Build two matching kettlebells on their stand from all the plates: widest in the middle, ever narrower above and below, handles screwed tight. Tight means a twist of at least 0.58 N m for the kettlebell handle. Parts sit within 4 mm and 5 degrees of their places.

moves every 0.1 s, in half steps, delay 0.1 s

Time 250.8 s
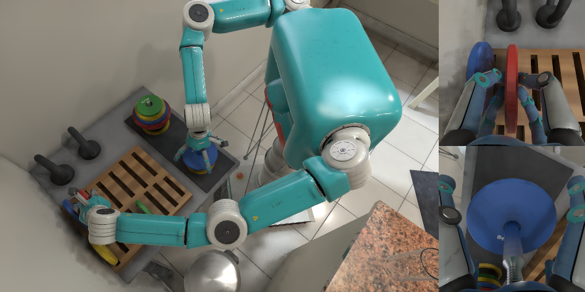C563 R487713356498600497409497459126t500414615i586500615m500586615r414500615e487637426 L407705306446571545509451587017t500515622i515500623m500485623r484500623e508666283

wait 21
Lt500477485m499533474
hold
hold
hold
hold
hold
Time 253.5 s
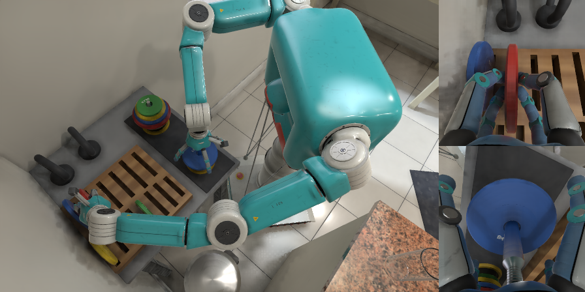C563 R487713356498600497409497459126t500414615i586500615m500586615r414500615e487637426 L407705306446571545509451587017t500515622i515500623m500485623r484500623e508666283

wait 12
R500498500 L500496500
hold
hold
L502496499
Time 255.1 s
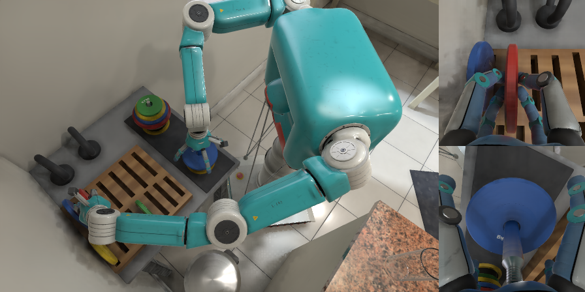C563 R486713356498600497409497459126t500414615i586500615m500586615r414500615e487637426 L407705306446571545509451587017t500515622i515500623m500485623r484500623e508665283

hold
L502494499t500477486i467501475m499533474r534501474
R502488499 L502488499i467501475m499533474r534501474
R502476499 L502482499i467501475m499533474r534501474
R503458501 L503472501500500500500i467501475m499533474r534501474
R503440501 L503462501i467501475m499533474r534501474
